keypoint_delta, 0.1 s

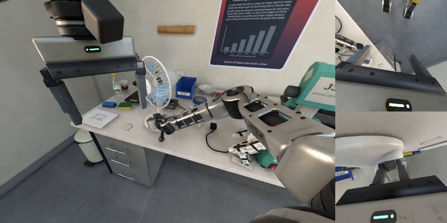R -93 433 557, -46 42 78, -86 0 -51, 31. L -108 124 193, 0 100 0, -90 0 -44, 110. Camera 486, 0 56 83, 100 0 0

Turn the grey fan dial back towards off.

R511499509471500486486500481 L500500500
